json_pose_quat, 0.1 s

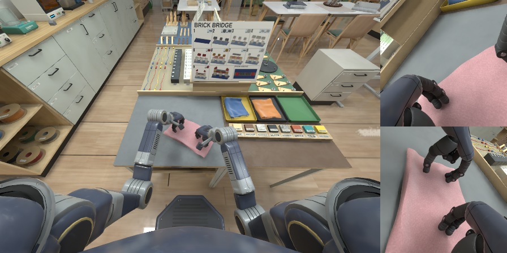R 454 -66 16, 1 0 -100, 86 52 1, 50, tips 16 14 125, 23 79 126, 6 79 125, -10 40 66, -21 39 60. L 551 73 15, 1 0 -100, -87 48 -1, 50, tips 15 -15 124, 23 -79 125, 6 -80 125, -10 -40 66, -22 -39 59. Base. Head 0 54. Camera 105 0 644, 58 0 -81, 0 -100 0
{"right": {"position": [0.454, -0.066, 0.016], "rotation": [0.002, 0.492, 0.870, 0.003], "gripper": 0.050, "thumb": [0.016, 0.014, 0.125], "index": [0.023, 0.079, 0.126], "middle": [0.006, 0.079, 0.125], "ring": [-0.010, 0.040, 0.066], "little": [-0.021, 0.039, 0.060]}, "left": {"position": [0.551, 0.073, 0.015], "rotation": [0.002, -0.508, 0.862, -0.002], "gripper": 0.050, "thumb": [0.015, -0.015, 0.124], "index": [0.023, -0.079, 0.125], "middle": [0.006, -0.080, 0.125], "ring": [-0.010, -0.040, 0.066], "little": [-0.022, -0.039, 0.059]}, "base": [0.000, 0.000, 0.000], "head": [0.001, 0.949]}

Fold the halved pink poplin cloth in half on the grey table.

{"right": {"position": [0.438, -0.059, 0.015], "rotation": [0.002, 0.545, 0.839, 0.002], "thumb": [0.015, 0.014, 0.125], "ring": [-0.010, 0.040, 0.065], "little": [-0.021, 0.039, 0.059]}, "left": {"position": [0.550, 0.066, 0.014], "rotation": [0.002, -0.454, 0.891, -0.002], "index": [0.024, -0.079, 0.125], "little": [-0.021, -0.040, 0.059]}}
